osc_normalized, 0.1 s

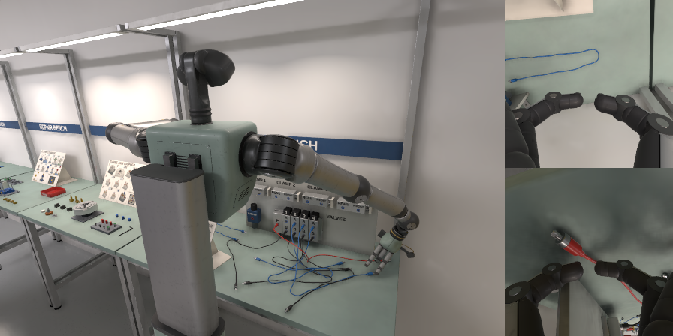R 563 -489 13, 1 41 -91, -98 17 7, 11, tips 0 -15 129, 23 103 129, 0 14 131, -23 100 132. L 464 500 280, 7 -3 -100, 34 94 0, 11, tips 0 15 129, 23 -101 130, 0 -14 131, -23 -101 130. Base. Camera -587 -534 793, 83 47 -31, 48 -87 -5

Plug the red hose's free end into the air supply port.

[0.005, -0.001, -0.021, 0.000, 0.000, 0.000, 0.83, 0.000, 0.000, 0.000, 0.000, 0.000, 0.000, 0.000, 0.000, 0.000, 0.000, 0.000, 0.000, 0.000, 0.000, 0.000, 0.000, 0.000, 0.000, 0.82, 0.000, 0.000, 0.000, 0.000, 0.000, 0.000, 0.000, 0.000, 0.000, 0.000, 0.000, 0.000, 0.000, 0.000, 0.000]
